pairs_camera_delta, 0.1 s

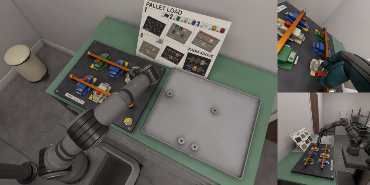R -16 -55 892, 6 44 90, -54 -74 40, 12, tips 12 27 104, 20 51 105, 5 51 105. Base. Camera 869, -7 -44 -90

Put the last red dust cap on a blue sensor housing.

position x=-44 y=-58 z=+26 rotation rx=-0.1 ry=-3.3 rz=-7.3 grip=-12 thumb thumb_x=+1 thumb_y=+12 thumb_z=-3 index index_x=-1 index_y=-6 index_z=-3 middle middle_x=+0 middle_y=-6 middle_z=-2 | base forward=+0 left=+0 turn_left=+0.0
